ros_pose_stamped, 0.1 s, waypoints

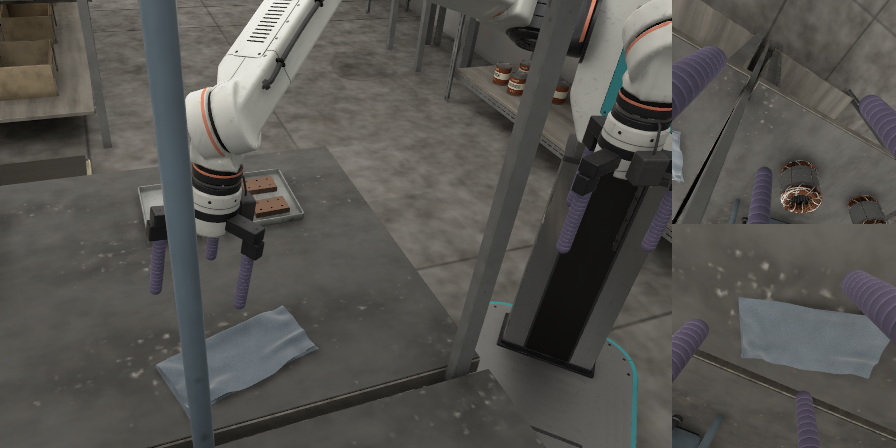R 708 -556 123, 14 -10 -98, -91 -40 -9, 116. L 508 -78 259, 0 0 -100, 0 100 0, 116. Camera 1222 -166 691, -76 -29 -59, -40 91 7
right_pose: {position: {x: 0.7080, y: -0.5561, z: 0.1227}, orientation: {x: 0.832, y: -0.548, z: 0.087, w: 0.006}}
right_gripper: {position: 0.1160}
left_pose: {position: {x: 0.5083, y: -0.0776, z: 0.2586}, orientation: {x: 0.000, y: -1.000, z: -0.001, w: 0.001}}
left_gripper: {position: 0.1160}

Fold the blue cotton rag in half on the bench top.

finished: true
